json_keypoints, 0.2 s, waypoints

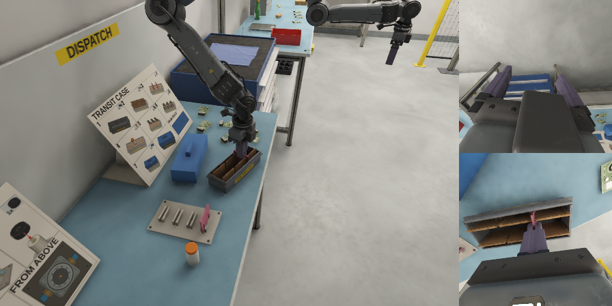R 109 -426 66, 0 0 -100, 12 99 0, 3. L 461 363 217, 0 0 -100, 0 -100 0, 94. Base. Camera 465 -1112 708, -39 66 -64, 86 51 -1
{"right": {"points": [108.8, -425.4, 186.3, 107.3, -437.0, 66.3, 110.1, -414.4, 66.3]}, "left": {"points": [460.7, 362.8, 337.5, 460.7, 305.8, 217.5, 460.7, 419.8, 217.5]}, "base": [0.0, 0.0, 0.000]}

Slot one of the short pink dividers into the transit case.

{"right": {"points": [108.8, -425.3, 181.3, 107.5, -435.6, 61.3, 110.0, -415.7, 61.3]}, "left": {"points": [460.7, 362.9, 337.5, 460.7, 305.9, 217.5, 460.7, 419.9, 217.5]}}
